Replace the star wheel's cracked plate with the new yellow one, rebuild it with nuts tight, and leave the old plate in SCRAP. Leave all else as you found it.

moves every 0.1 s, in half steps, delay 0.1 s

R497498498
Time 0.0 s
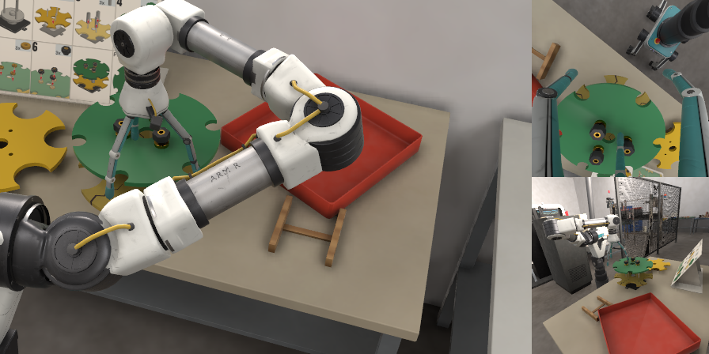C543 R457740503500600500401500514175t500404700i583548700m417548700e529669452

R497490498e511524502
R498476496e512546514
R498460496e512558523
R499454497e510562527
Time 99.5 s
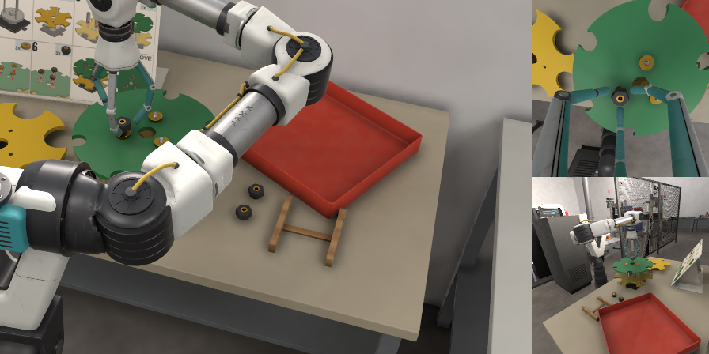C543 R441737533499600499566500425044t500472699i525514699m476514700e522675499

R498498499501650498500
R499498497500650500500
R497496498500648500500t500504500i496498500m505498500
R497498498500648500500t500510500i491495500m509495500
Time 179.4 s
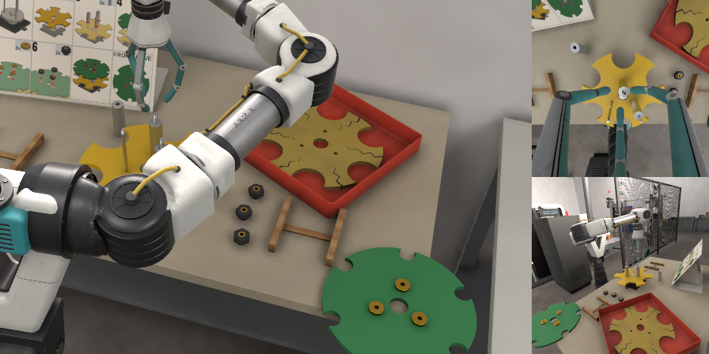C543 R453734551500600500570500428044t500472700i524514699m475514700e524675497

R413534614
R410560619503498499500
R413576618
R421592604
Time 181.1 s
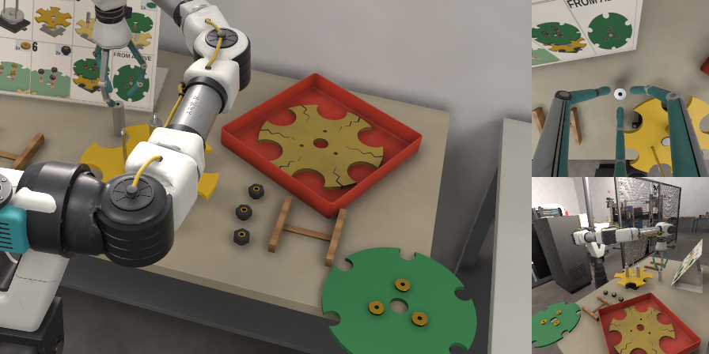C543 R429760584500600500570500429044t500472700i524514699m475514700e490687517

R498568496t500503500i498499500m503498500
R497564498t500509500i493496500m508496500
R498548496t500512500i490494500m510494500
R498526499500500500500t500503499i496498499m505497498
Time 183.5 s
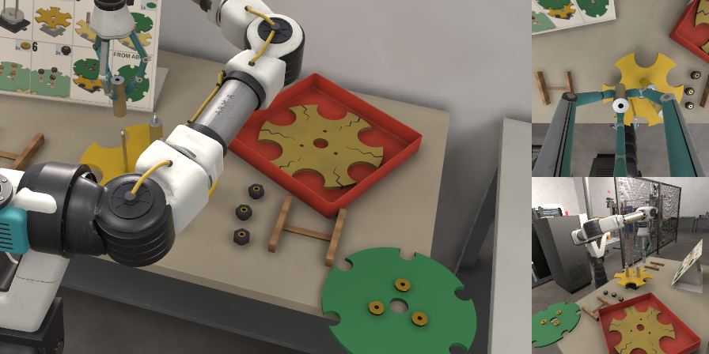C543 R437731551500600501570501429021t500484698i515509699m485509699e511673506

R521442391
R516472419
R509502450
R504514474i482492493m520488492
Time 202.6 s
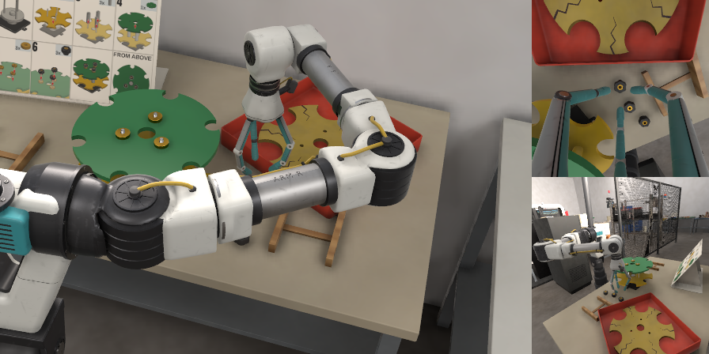C543 R511769536501600499526499403044t500472699i525514699m476514700e553694458

R497532498
hold
hold
hold
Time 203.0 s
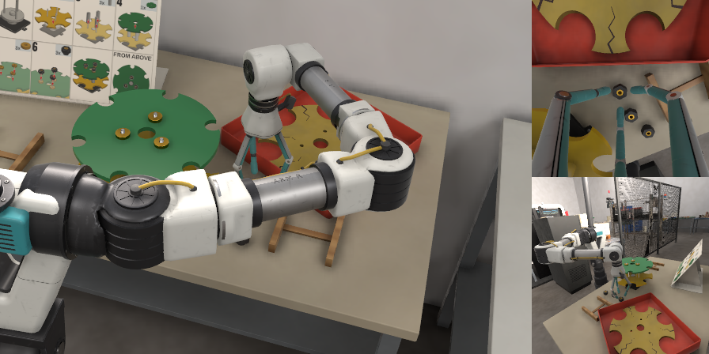C543 R511775536501600500526500403044t500472699i525514699m476514700e553695458

hold
R497516498500504500500
R497534498500506500500
R497544498
R498540499t500502500i498499500m502498500
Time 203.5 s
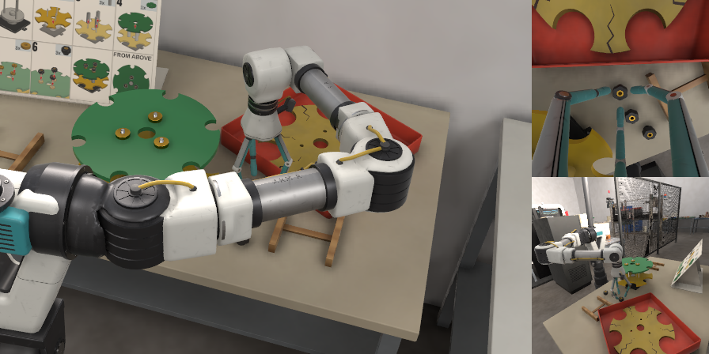C543 R511779536501600500524500403044t500472699i525514699m476514700e553697459

R498526499502500501500t500508500i493496500m507496500
Rt500501500i498499500m502499500
Rt500506499i492495498m508496498
Rt500502500i498499500m502499500
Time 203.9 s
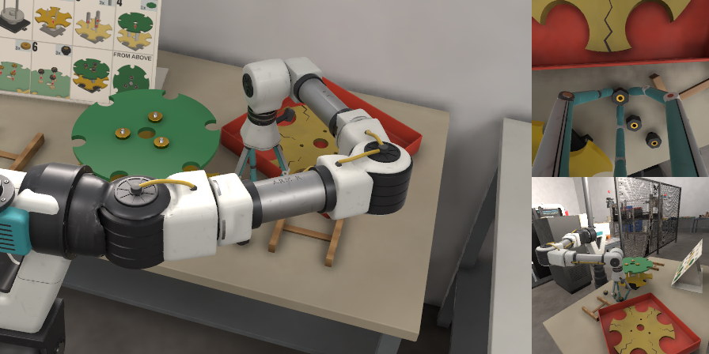C543 R511783536500600500523500403033t500477699i520512699m480511700e553698458

Rt500504500i497498500m504498500
Ri497498499m503498499
Rt500509497i487493495m513493495
Rt500516494i479488491m521488491
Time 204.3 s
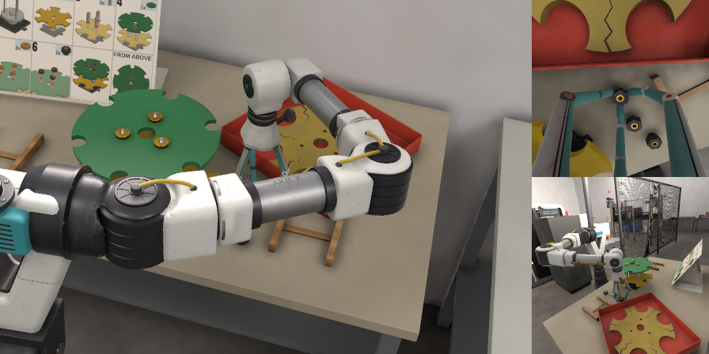C543 R511783536500600500523500403028t500479699i518510699m483510699e553698458

R498488499t500518494i477487491m522487491
R498470499m522487491
R498440499t500516495
R497410498
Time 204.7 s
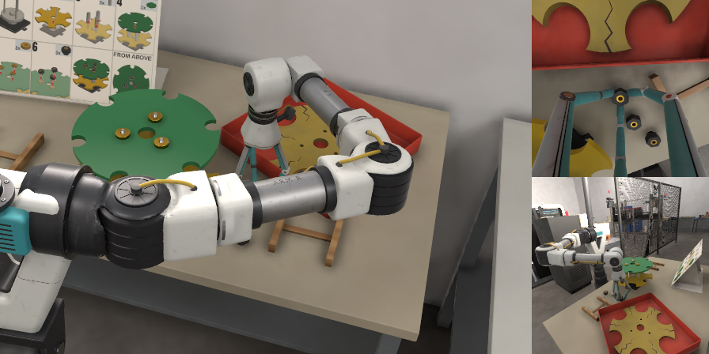C543 R511781536500600500523500403026t500481698i517510698m484510698e553697458

R497390498500498500500e501464498
R497382498500496500500
R495386497498476499500
R490392497498442499500
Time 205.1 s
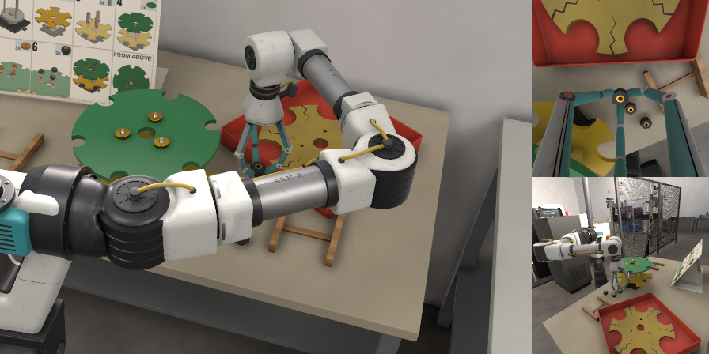C543 R511764536500600501525501403026t500481698i517510698m484510698e554693457

R484400495498406499500
R477408496500378500500
R466412494500362500500e493472512
R457418490500354500500
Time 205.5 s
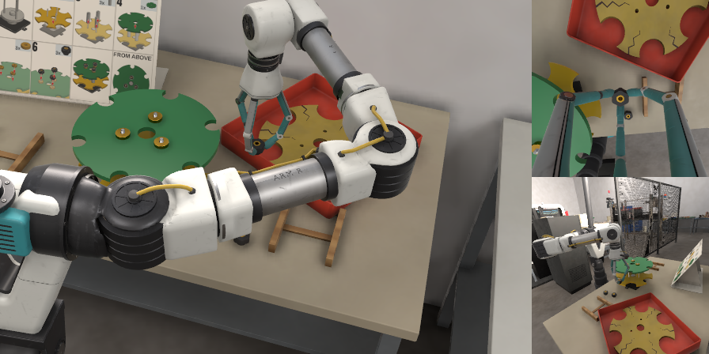C543 R509749535500600500569500428026t500481698i517510698m484510698e553688459

R445424490500350500500
R436436487498350499500
R428446487500350500500
R420454485500350500500
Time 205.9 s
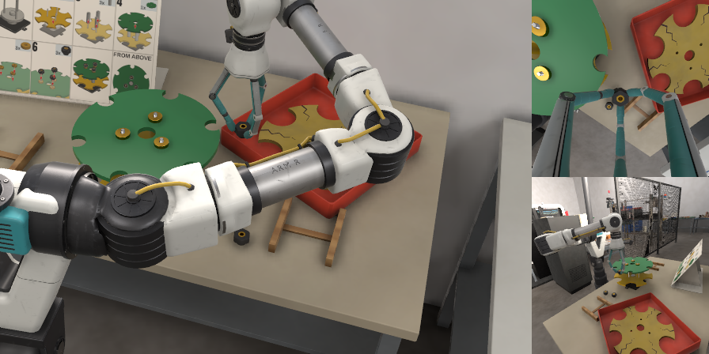C543 R500737534500600500600500502026t500481698i517510698m484510698e551684463

R415462482500348500500e480484537
R411470482500348500500
R410478483500350500500
R408484482500350500500
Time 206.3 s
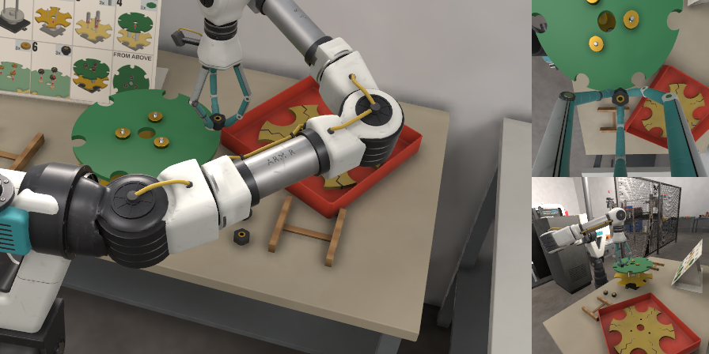C543 R487732532500600500564500576026t500481698i517510698m484510698e548681469

R408490482500350500500
R408494482500350500500e468500549
R410500483500354500500e467498548
R411506482499362502500
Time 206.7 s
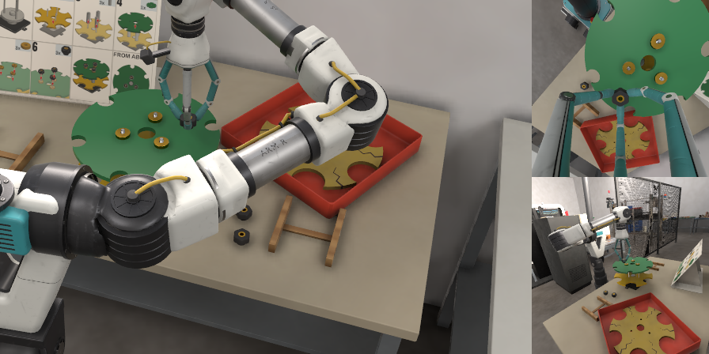C543 R473730529500600500487500599026t500481698i517510698m484510698e542681478

R425514485499390502500
R449524488500428500500
R472524492500462500500
R489516496
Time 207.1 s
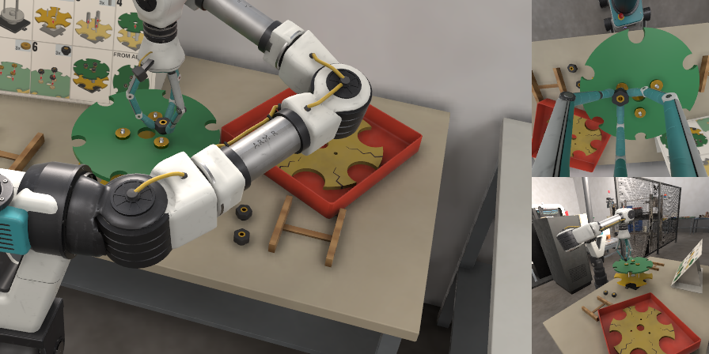C543 R462733527500600500435500576026t500481698i517510698m484510698e537682485

hold
R497502498
hold
hold
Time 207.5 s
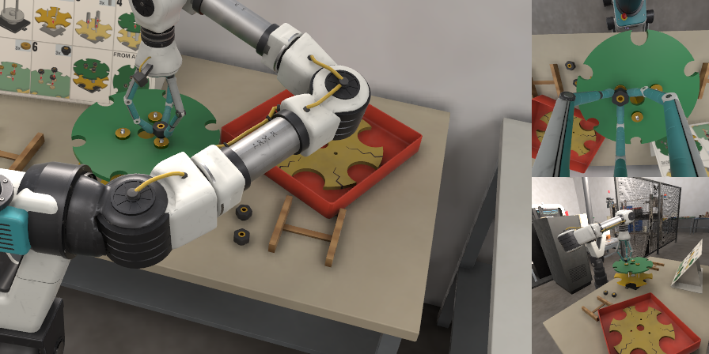C543 R461735527500600500431500573026t500481698i517510698m484510698e537683486

R498502499500498500500
R498508499500494500500
R498512499t500515495m523488491
R498514499501504498500
R498510499501546498500
